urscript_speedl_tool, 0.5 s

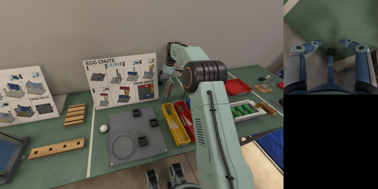R 182 534 619, -2 100 3, -74 1 -67, 54, tips 0 -35 147, 31 18 146, -31 18 146. Base. Head -12 48. Camera 574, 0 74 67, 100 0 0

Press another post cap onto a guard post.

speedl(in_tool([-0.004, 0.002, 0.025, 0.00, 0.00, 0.00]), a=5)
rq_move(157)
set_thumb([0.000, 0.000, 0.000])
set_index([0.000, 0.000, 0.000])
set_middle([0.000, 0.000, 0.000])
set_base([0.000, 0.000, 0.000])
set_head([0.00, 0.00])
